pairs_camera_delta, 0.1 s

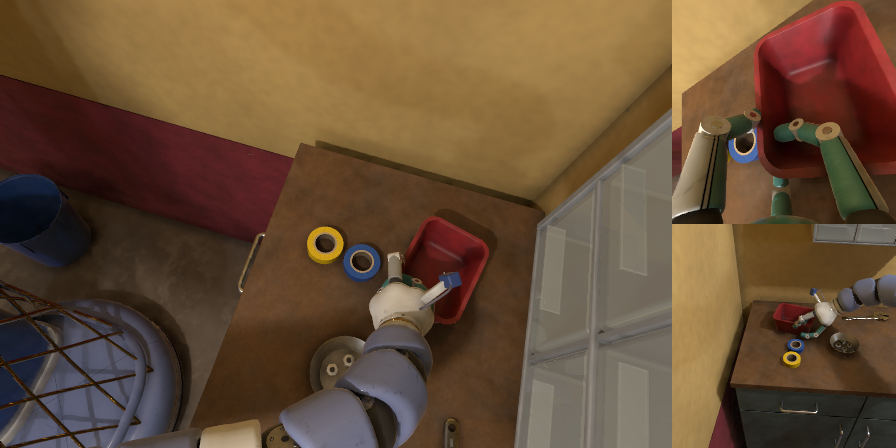R 111 87 725, 19 -37 91, 28 91 31, 24, tips 0 -28 148, -3 -2 133, -27 9 148. Camera 731, 7 -41 -91

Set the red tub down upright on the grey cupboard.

position x=-1 y=-1 z=+0 rotation rx=-0.1 ry=+0.0 rz=+0.0 grip=+1 index index_x=-1 index_y=-1 index_z=-1 middle middle_x=+0 middle_y=+0 middle_z=+0
